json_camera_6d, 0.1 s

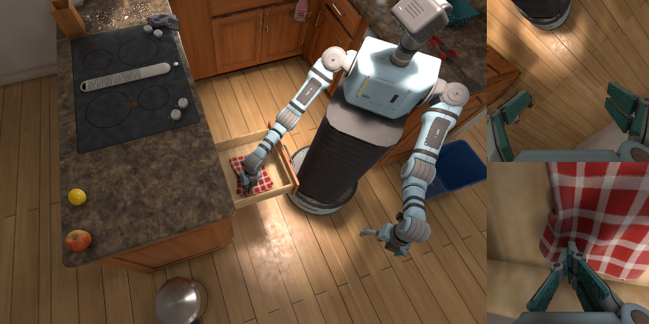R 20 133 1305, -9 58 81, 92 -27 30, 0. L 500 298 981, 0 44 90, 89 40 -20, 120. Camera 1970, 0 -44 -90
{"right": {"position": [0.020, 0.133, 1.305], "rotation": [-0.393, -0.770, 0.503, 0.915, -0.272, 0.298], "gripper": 0.000}, "left": {"position": [0.500, 0.298, 0.981], "rotation": [0.452, -0.801, 0.393, 0.892, 0.405, -0.200], "gripper": 0.120}}

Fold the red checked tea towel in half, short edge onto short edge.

{"right": {"position": [0.021, 0.136, 1.307], "rotation": [-0.392, -0.768, 0.507, 0.916, -0.272, 0.296], "gripper": 0.000}, "left": {"position": [0.500, 0.299, 0.981], "rotation": [0.452, -0.802, 0.392, 0.892, 0.404, -0.201], "gripper": 0.120}}
